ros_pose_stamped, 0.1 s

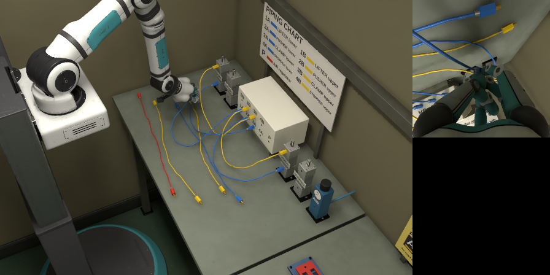R 602 177 85, 64 23 -73, 69 24 68, 24, tips 0 32 90, 10 -1 145, -3 -11 124, 8 -14 107, -9 -1 145. Base. Camera -77 -1137 1398, 34 60 -73, 87 -49 0
pose: {position: {x: 0.6020, y: 0.1774, z: 0.0847}, orientation: {x: 0.536, y: 0.760, z: 0.302, w: 0.209}}
gripper: {position: 0.0240}
thumb: {thumb_x: 0.0000, thumb_y: 0.0322, thumb_z: 0.0901}
index: {index_x: 0.0104, index_y: -0.0013, index_z: 0.1453}
middle: {middle_x: -0.0030, middle_y: -0.0112, middle_z: 0.1239}
ring: {ring_x: 0.0083, ring_y: -0.0140, ring_z: 0.1066}
little: {little_x: -0.0093, little_y: -0.0011, little_z: 0.1450}
base: {forward: 0.0000, left: 0.0000, turn_left: 0.000}

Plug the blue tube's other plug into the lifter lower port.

pose: {position: {x: 0.6250, y: 0.1606, z: 0.0892}, orientation: {x: 0.596, y: 0.719, z: 0.277, w: 0.228}}
gripper: {position: 0.0302}
thumb: {thumb_x: 0.0000, thumb_y: 0.0282, thumb_z: 0.0996}
index: {index_x: -0.0020, index_y: -0.0003, index_z: 0.1383}
middle: {middle_x: -0.0117, middle_y: -0.0161, middle_z: 0.1108}
ring: {ring_x: 0.0124, ring_y: -0.0162, ring_z: 0.0940}
little: {little_x: 0.0046, little_y: 0.0000, little_z: 0.1361}
base: {forward: 0.0001, left: 0.0000, turn_left: 0.000}
